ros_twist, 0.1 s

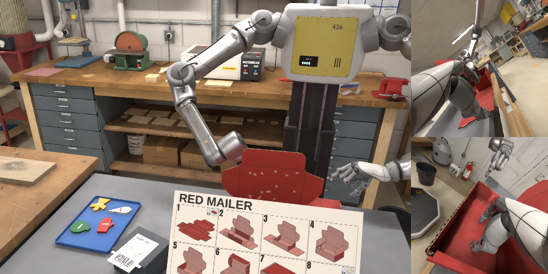R 486 -145 858, 0 0 -100, -4 100 0, 32, tips 13 17 134, 17 83 135, 7 47 79, -11 44 70. L 407 119 904, 6 -57 -82, -9 82 -57, 49, tips 11 -7 134, 16 -97 135, 7 -47 80, -11 -44 71. Base. Camera 1480 -56 1568, -86 -26 -43, -28 96 -1

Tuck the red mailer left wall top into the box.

right_twist: {linear: {x: 0.000, y: 0.004, z: 0.001}, angular: {x: 0.00, y: 0.00, z: 0.00}}
right_gripper: {position: 0.017}
right_thumb: {thumb_x: -0.005, thumb_y: -0.012, thumb_z: -0.001}
right_index: {index_x: -0.009, index_y: 0.023, index_z: 0.001}
right_middle: {middle_x: 0.000, middle_y: 0.000, middle_z: 0.000}
right_ring: {ring_x: 0.000, ring_y: 0.000, ring_z: 0.000}
left_twist: {linear: {x: 0.003, y: 0.020, z: -0.028}, angular: {x: 0.00, y: 0.00, z: 0.00}}
left_gripper: {position: 0.036}
left_thumb: {thumb_x: 0.005, thumb_y: -0.033, thumb_z: 0.000}
left_index: {index_x: 0.000, index_y: 0.034, index_z: -0.003}
left_middle: {middle_x: 0.000, middle_y: 0.000, middle_z: 0.000}
left_ring: {ring_x: 0.000, ring_y: 0.000, ring_z: 0.000}
cmd_vel: {linear: {x: 0.000, y: 0.000}, angular: {z: 0.00}}
